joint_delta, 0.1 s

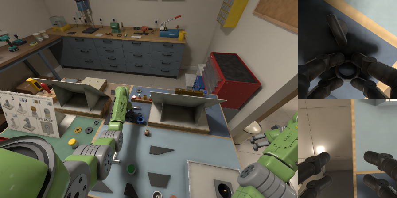R joints 43 2 76 35 119 149 -14, 430 -520 171, 0 0 -100, 0 100 0, 44, tips 18 -30 146, 18 30 147, -18 30 147, -18 -30 147. L joints 10 32 -1 71 134 128 66, 590 285 14, 0 0 -100, -53 85 0, 9, tips 19 13 145, 18 -12 145, -18 -13 145, -18 13 146. Torso joints 756. Base. Head 11 47. Camera 112 14 763, 67 13 -73, 19 -98 0

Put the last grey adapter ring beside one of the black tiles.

R500500500500500500500501i500500500m500500500r500500500 L500499500501501499500491t499501499i500500499m500500499r500499499 B500500500
